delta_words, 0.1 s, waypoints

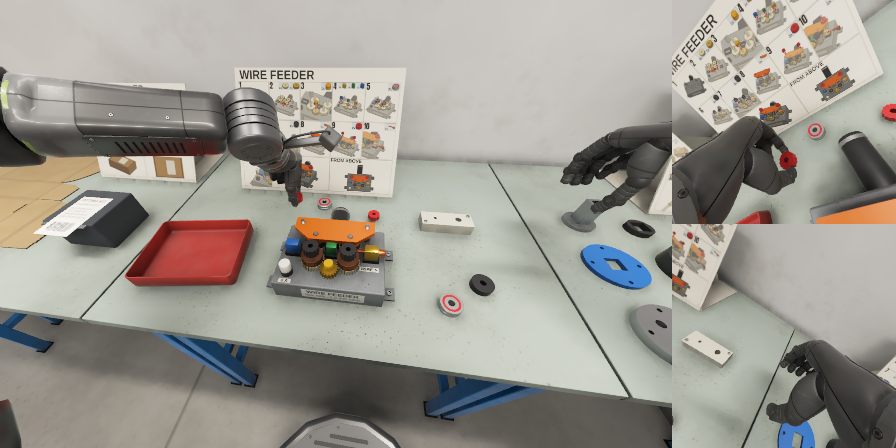R 406 243 306, -14 99 3, 10 -2 100, 58, tips 15 11 124, 21 83 126, 4 83 125, -12 84 122, -27 85 109. L -97 321 407, 0 100 -1, -1 -1 -100, 12, tips 15 -28 124, 15 -65 125, 7 -44 65, -10 -42 58, -21 -41 52. Base. Head 8 35. Camera 396, -2 71 70, 100 3 0

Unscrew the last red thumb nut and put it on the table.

R right 0 tipaway 0 close 1t500500500i500500500m500500500r500500500l500501500 L left 2 down 18 away 6 cw 10 close 12t500494498i501508498m500500499r500500500l500500500 B500500500 E501502
